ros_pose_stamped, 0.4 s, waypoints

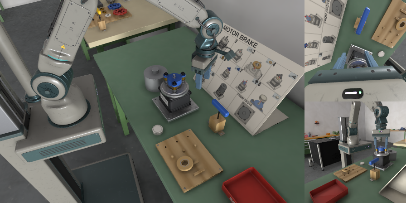R 577 -87 193, 0 0 -100, -80 -60 -1, 58. Base. Camera 247 -672 737, 15 70 -70, 95 -29 -8
pose: {position: {x: 0.5774, y: -0.0875, z: 0.1930}, orientation: {x: -0.896, y: 0.445, z: -0.001, w: 0.002}}
gripper: {position: 0.0576}
base: {forward: 0.0000, left: 0.0000, turn_left: 0.000}

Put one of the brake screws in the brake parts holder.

pose: {position: {x: 0.5460, y: -0.0059, z: 0.2109}, orientation: {x: -0.606, y: 0.795, z: 0.003, w: 0.000}}
gripper: {position: 0.0211}
